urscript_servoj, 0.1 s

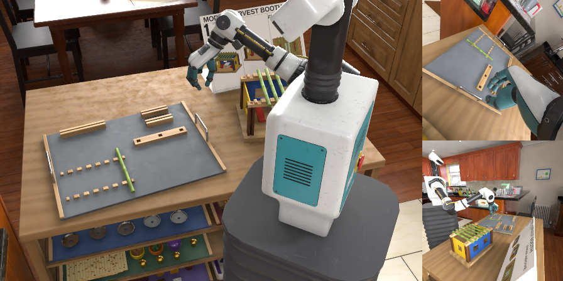R joints 26 50 91 77 -91 -43, 480 -426 202, 0 0 -100, 64 77 0, 16, tips 15 32 124, 24 63 125, 6 63 126, -10 40 66, -21 39 60. Torso joints 455. Base. Camera -183 748 1076, 37 -68 -64, -89 -46 -2
servoj([0.4548, 0.8709, 1.5798, 1.3454, -1.5806, -0.7565])
rq_move(212)
set_thumb([0.015, 0.032, 0.124])
set_index([0.024, 0.063, 0.125])
set_middle([0.006, 0.063, 0.126])
set_ring([-0.010, 0.040, 0.066])
set_little([-0.021, 0.039, 0.060])
set_torso([0.455])
set_base([0.000, 0.000, 0.0000])

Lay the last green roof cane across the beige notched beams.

servoj([0.4527, 0.8735, 1.5809, 1.3477, -1.5780, -0.7565])
rq_move(211)
set_index([0.024, 0.062, 0.125])
set_ring([-0.010, 0.040, 0.065])
set_base([0.000, 0.000, 0.0709])
